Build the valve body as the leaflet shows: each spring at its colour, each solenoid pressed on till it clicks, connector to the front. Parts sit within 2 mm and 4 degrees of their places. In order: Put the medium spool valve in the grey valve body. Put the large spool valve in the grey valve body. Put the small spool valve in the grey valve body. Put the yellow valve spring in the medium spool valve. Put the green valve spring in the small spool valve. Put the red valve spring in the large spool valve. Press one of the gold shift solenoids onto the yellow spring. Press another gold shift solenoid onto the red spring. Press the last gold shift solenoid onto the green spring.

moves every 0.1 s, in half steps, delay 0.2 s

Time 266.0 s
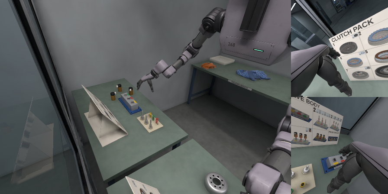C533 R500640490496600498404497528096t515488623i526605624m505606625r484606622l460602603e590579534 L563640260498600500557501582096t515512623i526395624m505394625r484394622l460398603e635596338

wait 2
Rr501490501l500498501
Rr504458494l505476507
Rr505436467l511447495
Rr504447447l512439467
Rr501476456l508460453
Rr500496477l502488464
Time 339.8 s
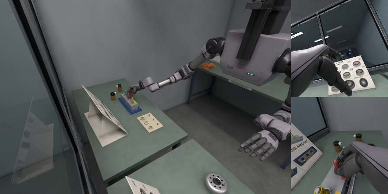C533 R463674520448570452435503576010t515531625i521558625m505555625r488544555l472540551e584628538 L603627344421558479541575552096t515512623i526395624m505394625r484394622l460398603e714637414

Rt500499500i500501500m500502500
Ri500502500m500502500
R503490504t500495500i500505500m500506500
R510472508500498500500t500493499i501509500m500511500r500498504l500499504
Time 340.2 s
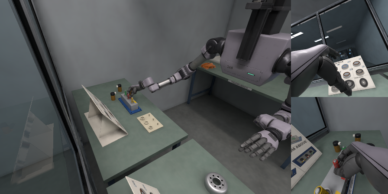C533 R463674520447571453435503576013t515530625i521559625m505557625r488544555l472540551e584628538 L603627344421558479541575552096t515512623i526395624m505394625r484394622l460398603e714637414

R517464515502504500500t500491499i501511500m500513500r500497506l501497505
R523470522504518497500t500490500i501512500m500513500r500499506l501498506
R527482521503528495500t500490500i501511500m500512500r500499506l500499505
R526494517505534495500t500489500i501511500m500511500r500499505
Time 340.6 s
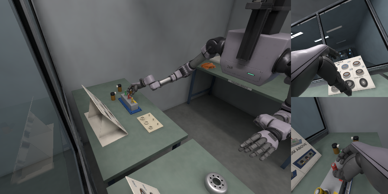C533 R466669524445572456439502579034t515521624i523570625m505570625r488541561l473538555e587625544 L603627345421558479541575552096t515512623i526395624m505394625r484394622l460398603e714637414

R521502514505534495500t500489500i501511500m500511500l500500502
R516506509503530495500t500493500m500508500l500500501
R512504508504522497500t500497500
R507504505504514497500
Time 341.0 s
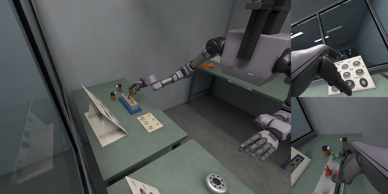C533 R471668527440575472460502591060t515509624i524584625m505584625r489540566l473538559e588627542 L603627344421558479541575552096t515512623i526395624m505394625r484394622l460398603e714637414

R505504503502508498500
R502502500
hold
hold
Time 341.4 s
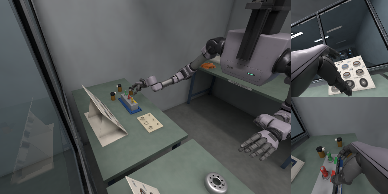C533 R472669528439576477466501594062t515508624i524585625m505585625r489540566l473538559e588628540 L603627344421557479541575552096t515512623i526395624m505394625r484394622l460398603e714637414

B502497498
B509490494
B518479487
B527468480
B534460474
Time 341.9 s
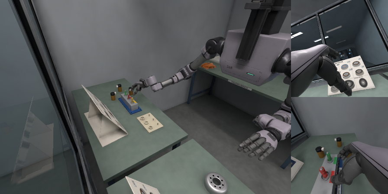C533 R471669531439576478467501594062t515508624i524585625m505585625r489540566l473538559e585629543 L599627346421558480542575551096t515512623i526395624m505394625r484394622l460398603e708637414

B538455472
R500500500 B540453470
B539454471
B536457473
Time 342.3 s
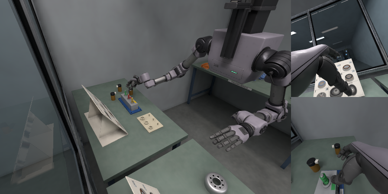C533 R455669552437576482474501597062t515508624i524585625m505585625r489540566l473538559e569628556 L569627358419558486545575548096t515512623i526395624m505394625r484394622l460398603e682637418

B531463477
B522474483
B513485490
hold
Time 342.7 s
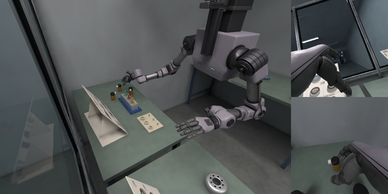C533 R441668575436576487481501598062t515508624i524585625m505585625r489540566l473538559e557628568 L540627372419557492549575544096t515512623i526395624m505394625r484394622l460398603e660637423

hold
hold
hold
hold
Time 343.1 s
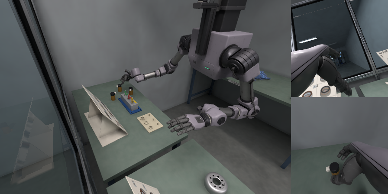C533 R440669578436576488483501598062t515508624i524585625m505585625r489540566l473538559e556628569 L537627374419558493549575544096t515512623i526395624m505394625r484394622l460398603e658637423

hold
hold
R504498501500506500500
R509498502502514498500
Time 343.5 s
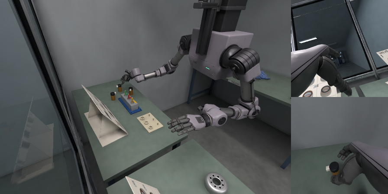C533 R440669578436576488483501598062t515508624i524585625m505585625r489540566l473538559e556628569 L537627374419558493549575544096t515512623i526395624m505394625r484394622l460398603e658637423

R513502501501522496500
R513506503501526496500
R513512503501526496500
R511512504501522496500
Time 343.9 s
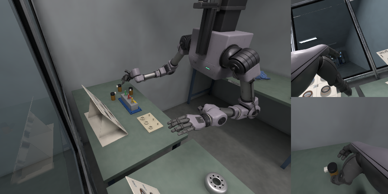C533 R442669578436577496494501600062t515508624i524585625m505585625r489540566l473538559e555631565 L537627374419558493549575544096t515512623i526395624m505394625r484394622l460398603e658637423

R507516503501514496500
R503516504502508498500
R502512502
hold
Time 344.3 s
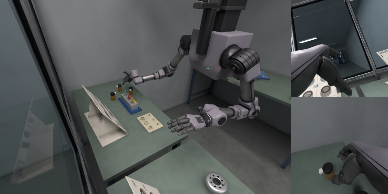C533 R444672580439579505508500600062t515508624i524585625m505585625r489540566l473538559e553633560 L537627374418557493549575544096t515512623i526395624m505394625r484394622l460398603e658637423

hold
hold
R488510500t500505500i500496500m500496500
R474518501498500500500t500504500i500498500m500499500
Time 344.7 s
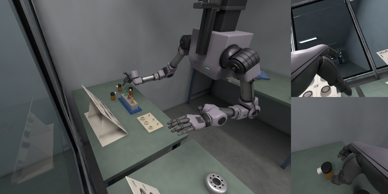C533 R444673580439579506509500600062t515508624i524585625m505585625r489540566l473538559e553633560 L537627374418557493549575544096t515512623i526395624m505394625r484394622l460398603e658637423

R467522501t500508500i500496500m500497500r500500499l500500499
R467524501t500502500m500498500r500500501l500500501
R468524503t500502500l500500501
R470522502t500499500m500498500r500500501l500500501
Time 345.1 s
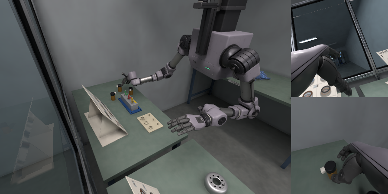C533 R438677580439579505509500600052t515515624i524581625m505582625r489540565l473538559e547633555 L537627374419558493549575544096t515512623i526395624m505394625r484394622l460398603e658637423

R476518503t500499500
R484514501
R492506502
hold
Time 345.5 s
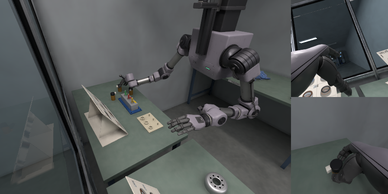C533 R433681581439579505509501600052t515514624i524581625m505581625r489540566l473538560e541632550 L537627374418557493549575544096t515512623i526395624m505394625r484394622l460398603e658637423

R500500500
hold
Rt500502500i500498500m500498500
Rt500505500i500495500m500495500
Rm500495500
Rt500504500i500495500m500495500
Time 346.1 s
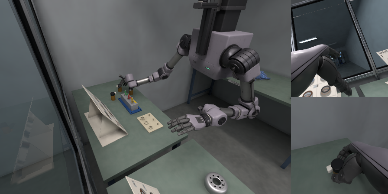C533 R432682581439579505509500600051t515514624i523580625m505580625r489540566l473538560e540632550 L537627374419558493549575544096t515512623i526395624m505394625r484394622l460398603e658637423

Rt500504500i500496500m500495500
Rt500504500i500496500m500495500
Rt500499500i500496500m500495500
Ri500496500m500495500
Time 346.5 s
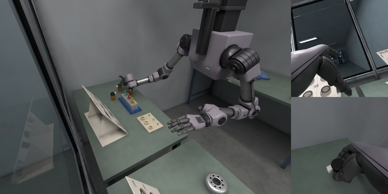C533 R432682581439579505509500600040t515519624i523574625m505573625r489540566l473538560e540632550 L537627374419558493549575544096t515512623i526395624m505394625r484394622l460398603e658637423

Ri500496500m500500499
Rt501506499i500499500m500497499
Rt501518497i500495499m500493498r500500497l500500498
Rt502527493i499489497m500487496
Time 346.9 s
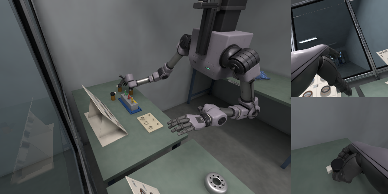C533 R432681581439579505509500600038t515518624i523570625m505571625r489540566l473538560e540632550 L537627374419558493549575544096t515512623i526395624m505394625r484394622l460398603e658637423

Rt502528492i499486496m500486495r500500497l500500497
R500496500t503528492i499485496m500484494r500500497
R500480498500498500500r500500497l500500498
R501458494500494500500r500500497l500500498
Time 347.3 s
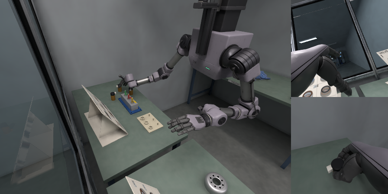C533 R433681580439579505509501600034t514521624i523570625m505570625r489540562l473538557e540632550 L537627374419558493549575544096t515512623i526395624m505394625r484394622l460398603e658637423

R504444479500482500500r500500497l500500498
R511442463500470500500
R518444449500464498500r500501497l500501498
R517446445500460498500
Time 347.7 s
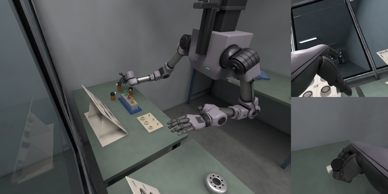C533 R434670574439579496493500600034t514520624i522569625m505569625r489540559l473538555e546632556 L537627374419558493549575544096t515512623i526395624m505394625r484394622l460398603e658637423

R513450444500460500500
R514450442500460500500t504529492m500486495r500501499l500501498
R516456441500460498500
R516458441500458498500
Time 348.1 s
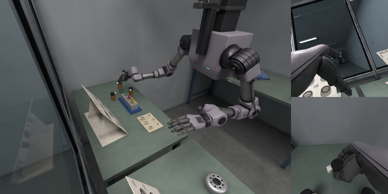C533 R437661563443580481469500595034t514520624i522569625m505569625r488541557l473539553e553631564 L537627374419558493549575544096t515512623i526395624m505394625r484394622l460398603e658637423

R517462445500458498500r500501499l500501499
R517464445500460498500
R515466446500460498500
R514472448500460500500
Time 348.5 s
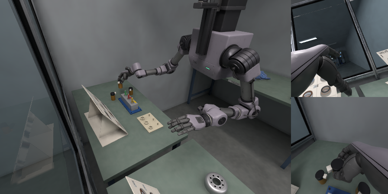C533 R442653549453581465440500580034t514521624i522569625m505569625r488543556l472540551e557627572 L537627374419558493549575544096t515512623i526395624m505394625r484394622l460398603e658637423

R515476452500458500500
R518480458502458498500
R517482462502460498500
R517486464500460500500
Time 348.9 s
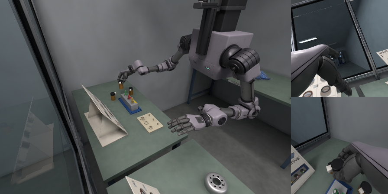C533 R446649539466582453419500559034t514521624i522569625m505569625r488543556l472540551e558622578 L537627374419558493549575544096t515512623i526395624m505394625r484394622l460398603e658637423

R515490466500460500500
R516492468500460500500
R514494469500460500500
R512494471500460498500
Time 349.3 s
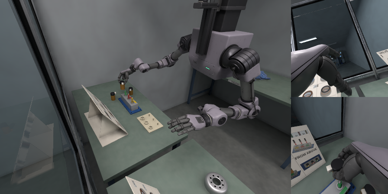C533 R449647532479582447407500537034t514521624i522569625m505569625r488543556l472540551e557615585 L537627374419558493549575544096t515512623i526395624m505394625r484394622l460398603e658637423

R513494473500460498500
R511494475500460500500
R511496475500460500500
R514498477500460500500
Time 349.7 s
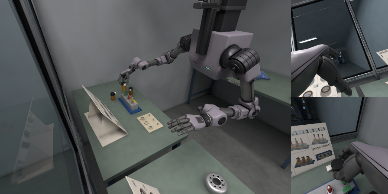C533 R453647526495582444400501509034t514521624i522569625m505569625r488543556l472540551e554609588 L537627374419558493549575544096t515512623i526395624m505394625r484394622l460398603e658637423

R514498477500460500500
R512498479500460500500
R512496477500460500500
R512498477502462500500
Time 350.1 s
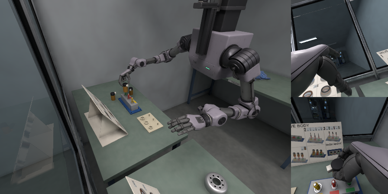C533 R457647520512583445402501479034t514521624i522569625m505569625r488543556l472540551e549607588 L537627374419558493549575544096t515512623i526395624m505394625r484394622l460398603e658637423

R514498477500460502500
R514498477500460500500
R516498476500460500500
R515498474500462500500
